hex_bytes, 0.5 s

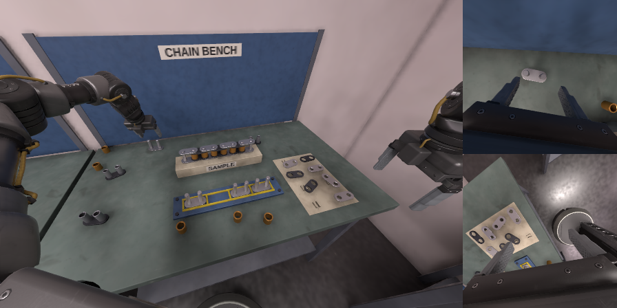R 406 303 238, 0 100 0, -3 0 -100, 110. L -396 425 633, -2 92 40, 100 0 7, 78. Base. Camera 534, 0 66 75, 100 0 0

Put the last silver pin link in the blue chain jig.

80080080080080080000088E7778C78008008004B3800800800
